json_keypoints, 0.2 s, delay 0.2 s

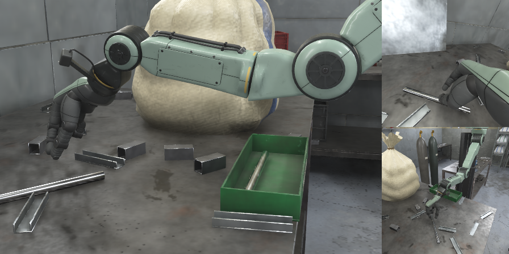R 652 -564 92, 43 3 -90, 5 -100 -1, 3, tips 19 40 148, 21 73 150, 8 53 89, -14 48 80. Camera 839 339 373, -47 -84 -26, -87 49 -1
{"arm": {"points": [600.1, -567.3, 200.7, 651.0, -552.0, 92.5, 652.1, -575.0, 92.2], "thumb": [19.4, 40.5, 148.4], "index": [21.1, 72.6, 150.1], "middle": [8.1, 52.7, 89.4], "ring": [-13.8, 48.3, 80.0]}}

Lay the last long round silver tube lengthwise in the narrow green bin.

{"arm": {"points": [612.3, -576.1, 159.9, 660.8, -549.9, 51.5, 664.5, -589.1, 50.8], "thumb": [19.4, 29.5, 148.4], "index": [19.6, 83.0, 150.1], "middle": [8.1, 52.7, 89.5], "ring": [-13.8, 48.3, 80.2]}}
